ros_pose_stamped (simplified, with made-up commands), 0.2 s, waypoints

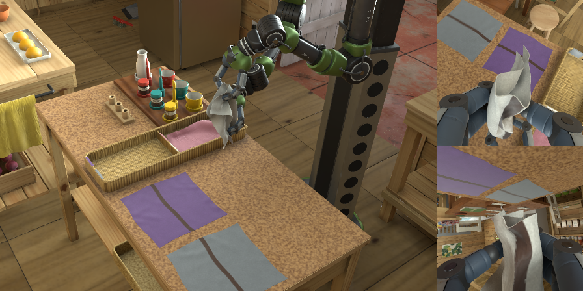R 480 239 186, 35 85 -40, -92 38 0, 0, tips 0 -5 141, 12 7 144, -12 6 143. L 508 271 343, 41 34 -85, 70 -71 5, 0, tips 0 3 141, 12 -6 144, -12 -8 145. Base. Camera 904 1535 1183, -23 -75 -61, -96 26 3
right_pose: {position: {x: 0.4798, y: 0.2394, z: 0.1856}, orientation: {x: -0.465, y: 0.696, z: 0.303, w: 0.455}}
right_gripper: {position: 0.0000}
right_thumb: {thumb_x: 0.0000, thumb_y: -0.0050, thumb_z: 0.1407}
right_index: {index_x: 0.0115, index_y: 0.0069, index_z: 0.1436}
right_middle: {middle_x: -0.0115, middle_y: 0.0061, middle_z: 0.1435}
left_pose: {position: {x: 0.5075, y: 0.2709, z: 0.3431}, orientation: {x: -0.886, y: -0.372, z: -0.265, w: 0.082}}
left_gripper: {position: 0.0000}
left_thumb: {thumb_x: 0.0000, thumb_y: 0.0031, thumb_z: 0.1409}
left_index: {index_x: 0.0115, index_y: -0.0065, index_z: 0.1442}
left_middle: {middle_x: -0.0115, middle_y: -0.0077, middle_z: 0.1447}
base: {forward: 0.0000, left: 0.0000, turn_left: 0.000}

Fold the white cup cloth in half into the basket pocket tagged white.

right_pose: {position: {x: 0.4797, y: 0.2395, z: 0.1856}, orientation: {x: -0.465, y: 0.696, z: 0.304, w: 0.455}}
right_thumb: {thumb_x: 0.0000, thumb_y: 0.0074, thumb_z: 0.1357}
right_index: {index_x: 0.0115, index_y: -0.0043, index_z: 0.1391}
right_middle: {middle_x: -0.0115, middle_y: -0.0050, middle_z: 0.1394}
left_pose: {position: {x: 0.5076, y: 0.2708, z: 0.3429}, orientation: {x: -0.886, y: -0.371, z: -0.265, w: 0.082}}
left_thumb: {thumb_x: 0.0000, thumb_y: -0.0079, thumb_z: 0.1349}
left_index: {index_x: 0.0115, index_y: 0.0039, index_z: 0.1394}
left_middle: {middle_x: -0.0115, middle_y: 0.0039, middle_z: 0.1394}
